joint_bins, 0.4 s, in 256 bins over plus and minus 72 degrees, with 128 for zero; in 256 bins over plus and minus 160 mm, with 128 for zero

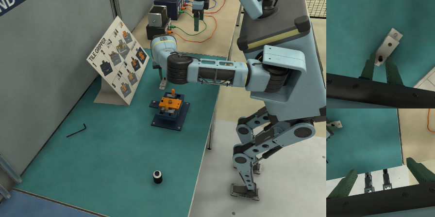R joints 139 36 -81 112 -65 103 -101, 409 -139 256, 0 0 -100, 0 -100 0, 110. L joints 122 15 -104 81 97 -79 -6, 549 48 33, 0 0 -100, 94 34 0, 24. Torso joints 402. Base. Camera 176 1073 880, 26 -66 -70, -95 -30 -7

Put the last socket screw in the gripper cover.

128 128 128 128 128 128 128 255 128 128 128 128 128 128 128 0 128 128 128 128
